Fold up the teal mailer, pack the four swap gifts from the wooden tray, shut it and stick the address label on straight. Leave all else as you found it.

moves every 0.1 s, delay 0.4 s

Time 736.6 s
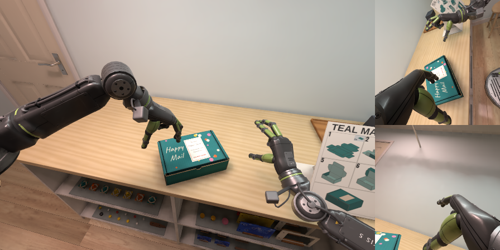C542 R555604347464540584515413548096t515488623i523605625m506606625r490540566l479539559e620598240 L476595340485599492413483454095t515508624i524398625m507399625r490460566l478461560e398564300 E500541

hold
hold
hold
hold
hold
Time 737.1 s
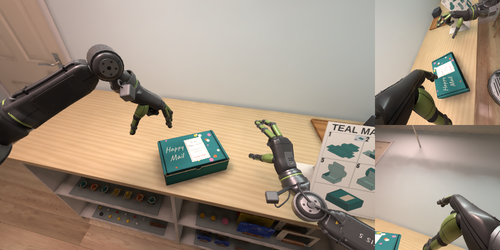C542 R555604347464540584515413548096t515488623i523605625m506606625r490540566l479539559e620598240 L470590347486599491415483450096t515512623i524394624m507393625r490460566l478461560e397562299 E500541

hold
hold
hold
hold
hold
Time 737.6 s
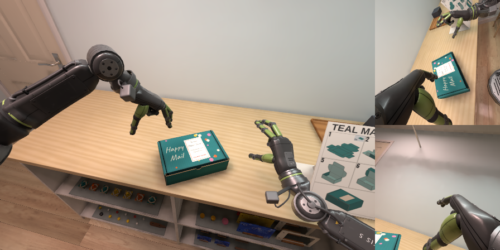C542 R555604347464540584515413548096t515488623i523605625m506606625r490540566l479539559e620598240 L470590347485599491415483450096t515512623i524394624m507393625r490460566l478461560e397562299 E500541

hold
hold
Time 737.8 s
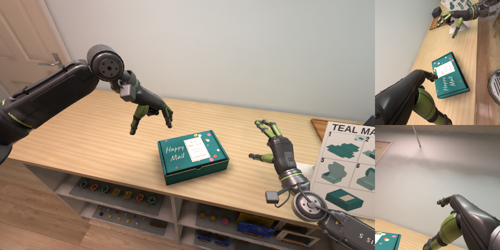C542 R555604347464540584515413548096t515488623i523605625m506606625r490540566l479539559e620598240 L470590347485599491415483450096t515512623i524394624m507393625r490460566l478461560e397562299 E500541

hold
hold
hold
hold
hold
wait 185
done
